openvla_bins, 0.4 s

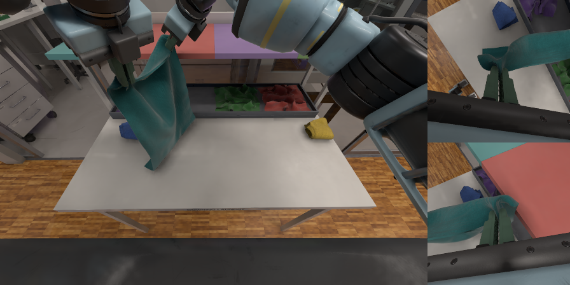R -116 -270 416, -56 8 83, 38 -86 34, 4. L -173 -128 301, -28 33 90, 67 -60 43, 4. Base. Head 0 52. Camera 1334, 0 -62 -78

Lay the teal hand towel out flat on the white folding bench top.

157 153 153 125 142 102 0 170 156 152 119 125 111 3 128 128 128 128 128
